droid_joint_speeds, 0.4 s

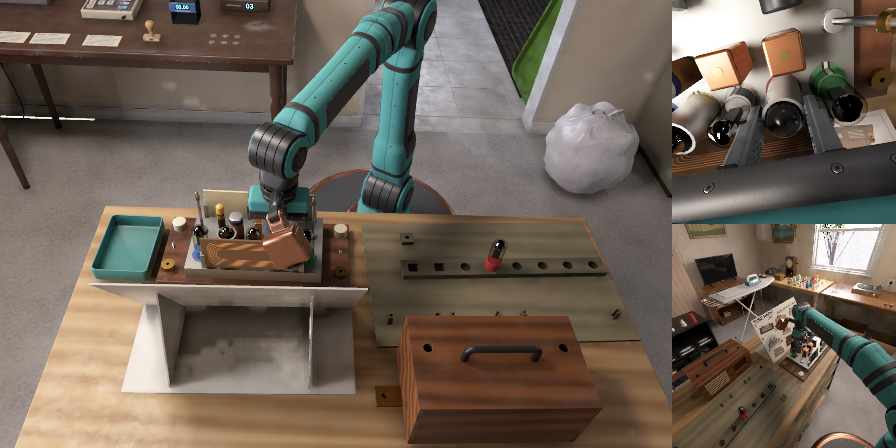R joints 35 1 95 0 84 -29, 561 -350 112, 0 0 -100, 11 99 0, 39. Camera 1329 -367 954, -68 11 -72, 11 99 5

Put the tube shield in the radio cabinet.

[0.00, 0.00, -0.07, 0.00, 0.07, 0.00, 0.70]
